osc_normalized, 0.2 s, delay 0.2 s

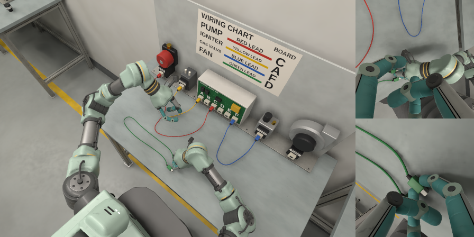R 396 171 882, -11 44 -89, -9 -90 -43, 22, tips 0 28 103, 17 7 149, -10 4 148. L 484 223 1148, 26 -58 -77, 34 -69 64, 36, tips 0 -29 102, 21 -12 147, -21 -12 147. Base. Camera 155 -128 1896, 35 39 -85, 71 -71 -3

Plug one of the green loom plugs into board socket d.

[0.064, -0.011, 0.240, 0.041, -0.208, 0.013, 0.90, 0.000, 0.000, 0.000, 0.000, 0.000, 0.000, 0.000, 0.000, 0.000, -0.006, -0.003, 0.000, -0.001, 0.002, -0.044, 0.50, 0.000, 0.000, 0.000, 0.000, 0.000, 0.000, 0.000, 0.000, 0.000, 0.000, 0.000, 0.000]
